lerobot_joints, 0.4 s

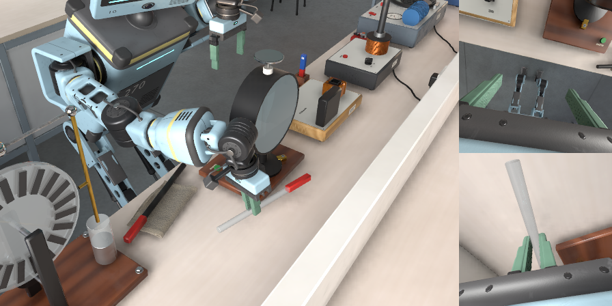R joints 122 19 -71 34 80 -92 118, 726 -264 50, 14 13 -98, -96 25 -10, 13. L joints 155 17 -87 90 123 -102 78, 430 35 241, 0 0 -100, 0 -100 0, 110. Torso joints 354. Camera 1142 -936 820, -47 64 -61, 81 59 1
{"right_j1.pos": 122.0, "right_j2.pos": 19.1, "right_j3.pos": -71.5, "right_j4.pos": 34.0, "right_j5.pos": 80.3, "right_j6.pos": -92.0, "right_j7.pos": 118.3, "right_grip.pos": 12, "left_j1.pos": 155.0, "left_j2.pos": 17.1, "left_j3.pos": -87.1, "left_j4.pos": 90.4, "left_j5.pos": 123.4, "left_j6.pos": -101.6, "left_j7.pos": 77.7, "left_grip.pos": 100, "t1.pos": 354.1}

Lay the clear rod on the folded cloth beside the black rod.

{"right_j1.pos": 122.6, "right_j2.pos": 20.5, "right_j3.pos": -70.9, "right_j4.pos": 35.6, "right_j5.pos": 80.5, "right_j6.pos": -93.2, "right_j7.pos": 118.7, "right_grip.pos": 0, "left_j1.pos": 155.0, "left_j2.pos": 17.1, "left_j3.pos": -87.1, "left_j4.pos": 90.4, "left_j5.pos": 123.4, "left_j6.pos": -101.7, "left_j7.pos": 77.7, "left_grip.pos": 100, "t1.pos": 354.0}
